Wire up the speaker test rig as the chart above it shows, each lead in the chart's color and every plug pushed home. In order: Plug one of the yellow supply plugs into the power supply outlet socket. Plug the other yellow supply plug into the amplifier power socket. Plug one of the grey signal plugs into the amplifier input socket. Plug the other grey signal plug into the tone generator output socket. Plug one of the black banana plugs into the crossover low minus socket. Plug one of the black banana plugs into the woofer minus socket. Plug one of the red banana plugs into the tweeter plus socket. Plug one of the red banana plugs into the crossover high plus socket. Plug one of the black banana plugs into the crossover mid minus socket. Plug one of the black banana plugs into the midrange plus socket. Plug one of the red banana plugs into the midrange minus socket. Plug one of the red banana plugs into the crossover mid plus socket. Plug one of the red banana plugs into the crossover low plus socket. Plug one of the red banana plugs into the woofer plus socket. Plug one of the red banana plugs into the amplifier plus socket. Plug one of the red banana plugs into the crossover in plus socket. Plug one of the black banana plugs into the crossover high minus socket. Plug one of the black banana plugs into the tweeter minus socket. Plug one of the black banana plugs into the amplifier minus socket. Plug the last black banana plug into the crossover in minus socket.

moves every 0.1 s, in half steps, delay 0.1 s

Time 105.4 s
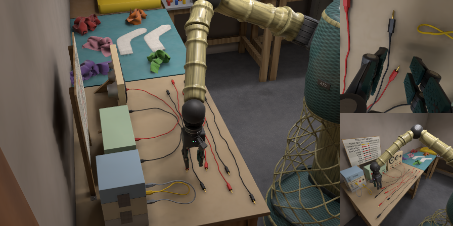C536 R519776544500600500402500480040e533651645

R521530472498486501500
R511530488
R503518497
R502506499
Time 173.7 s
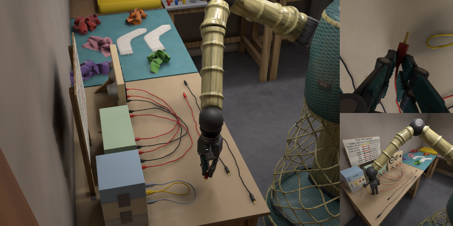C536 R530773531500600499409501542013e545643627

R441494481501552502500
R439496480498552501500
R437498480498552501500
R433498481501552502500
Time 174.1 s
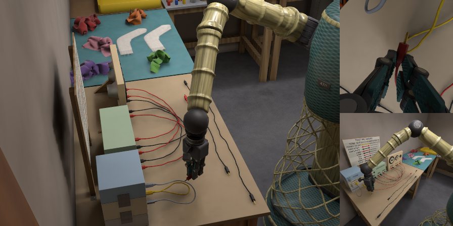C536 R517772527500600499433501574013e546645622

R428500479501552502500
R426504478499550503500e493540473
R433504480499540503500
R439504486498528501500
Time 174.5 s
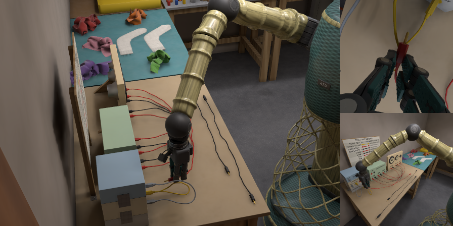C536 R501772522499600500466500594013e546652615

R455500489498514501500
R468500493
R484500495501500502500
hold
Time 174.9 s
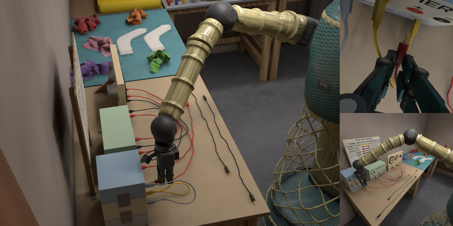C536 R490773520499600499479501598013e544659612

hold
hold
R501498502
hold
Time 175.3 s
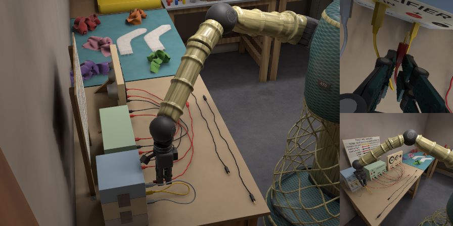C536 R490773519499600500479500598013e545659612

R496500499500502500500
R488502495500504500500
R482504495500504500500
R480502496
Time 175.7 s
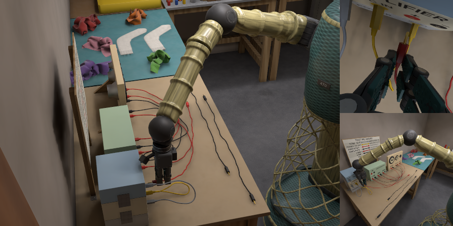C536 R488773519499600500480500598013e544661611

R482500495
R484498497
R489500497499500504500
R493498498497500511500
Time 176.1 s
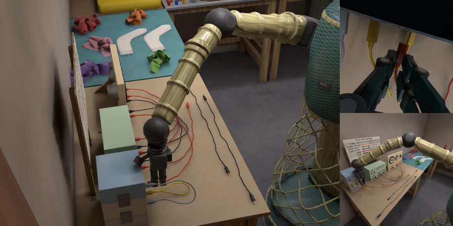C536 R484774518499600500481500598013e544664610

R494496500497500518500
R496494499497502518500
R496494499497502516500
R496494499499500509500
